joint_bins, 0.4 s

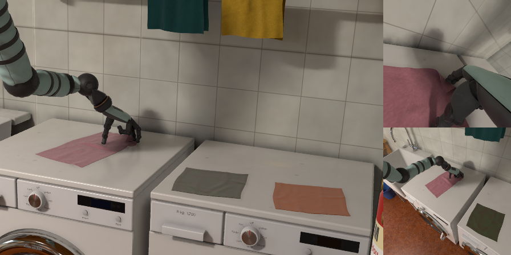R joints -1 26 60 49 -49 6, 577 -135 14, 2 -2 -100, 61 -79 3, 96, tips 16 -10 123, 25 101 125, 5 107 125, -11 40 66, -27 38 60. Torso joints 485. Base. Camera -1183 -929 621, 92 28 -28, 30 -95 5

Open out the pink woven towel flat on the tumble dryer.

129 131 149 147 113 99 232 127 134 129 127 124 129 128 118 129 128 128 128 128 128 128 128 128 128 128
